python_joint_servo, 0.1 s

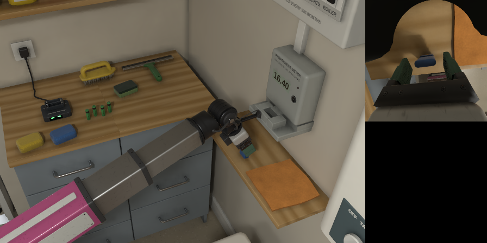R joints -10 104 143 165 -5 -74 10, 843 140 960, 49 0 -87, 0 -100 0, 71. Camera 279 -674 1888, 30 70 -65, 92 -39 0
arm.servo_j([-0.170, 1.808, 0.143, 0.165, -0.085, -1.298, 0.171])
arm.gripper.move(0.071)

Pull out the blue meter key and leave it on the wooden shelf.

arm.servo_j([-0.177, 1.849, 0.129, 0.150, -0.088, -1.338, 0.176])
